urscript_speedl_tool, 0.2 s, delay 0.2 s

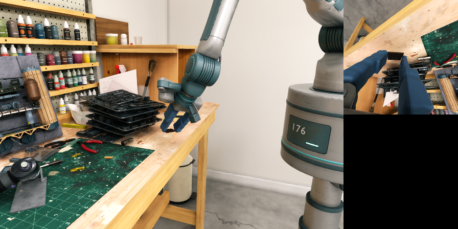R -19 250 775, -41 79 46, -89 -23 -40, 33. Camera 316, 0 26 97, 100 0 0

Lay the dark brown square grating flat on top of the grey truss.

speedl(in_tool([-0.096, -0.130, 0.029, -0.39, 0.21, -0.56]), a=5)
rq_move(176)
